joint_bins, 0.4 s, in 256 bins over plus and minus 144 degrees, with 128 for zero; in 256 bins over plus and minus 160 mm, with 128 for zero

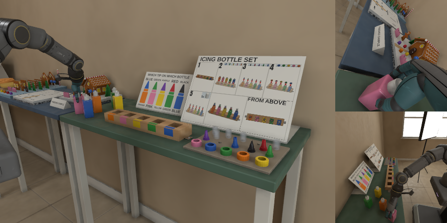R joints -23 46 11 73 25 35 -56, 520 355 72, 0 0 -100, 39 92 0, 37, tips 13 12 104, 18 61 106, 4 62 105. Torso joints 534. Base. Camera 101 -836 329, 62 74 -28, 76 -65 -4

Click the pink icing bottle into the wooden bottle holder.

126 121 124 129 126 132 137 62 130 144 123 127 117 124 128 122 127 128 128 128 128
